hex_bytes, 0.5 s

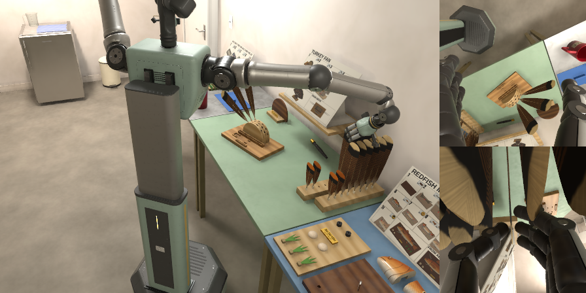R 607 806 1348, -25 77 59, -93 -2 -37, 7, tips 0 -15 145, 23 11 146, 0 10 146, -23 12 147. L -248 556 1852, 0 100 0, 17 0 99, 126, tips 0 76 145, 23 -74 147, 0 -74 147, -23 -74 147. Base. Camera 1120, 1 54 84, 100 -1 0

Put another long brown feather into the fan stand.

800800800800800800FF18008378008007C68058007C68058007B8802800800800800800800000800800800800800800800800800800800800800800800
